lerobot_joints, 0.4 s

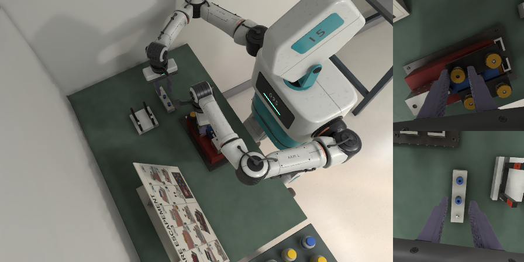R joints 80 73 -75 111 89 -97 -48, 408 -365 924, 0 0 -100, 100 -8 0, 38. L joints 96 -9 -88 84 -84 91 -102, 357 -126 949, 0 0 -100, -25 -97 0, 34. Torso joints 338. Base. Camera 632 372 2118, -19 -38 -91, -88 48 -1
{"right_j1.pos": 80.0, "right_j2.pos": 72.6, "right_j3.pos": -74.6, "right_j4.pos": 110.7, "right_j5.pos": 89.3, "right_j6.pos": -96.6, "right_j7.pos": -47.8, "right_grip.pos": 29, "left_j1.pos": 96.5, "left_j2.pos": -8.6, "left_j3.pos": -88.1, "left_j4.pos": 83.9, "left_j5.pos": -83.8, "left_j6.pos": 91.4, "left_j7.pos": -101.6, "left_grip.pos": 26, "t1.pos": 338.2, "forward.pos": 0.0, "left.pos": 0.0, "turn_left.pos": 0.0}

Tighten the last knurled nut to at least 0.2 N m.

{"right_j1.pos": 80.0, "right_j2.pos": 72.6, "right_j3.pos": -74.6, "right_j4.pos": 110.7, "right_j5.pos": 89.2, "right_j6.pos": -96.6, "right_j7.pos": -47.8, "right_grip.pos": 29, "left_j1.pos": 97.9, "left_j2.pos": -8.7, "left_j3.pos": -89.5, "left_j4.pos": 83.8, "left_j5.pos": -82.3, "left_j6.pos": 90.2, "left_j7.pos": -54.8, "left_grip.pos": 26, "t1.pos": 338.2, "forward.pos": 0.1, "left.pos": 0.0, "turn_left.pos": 0.0}
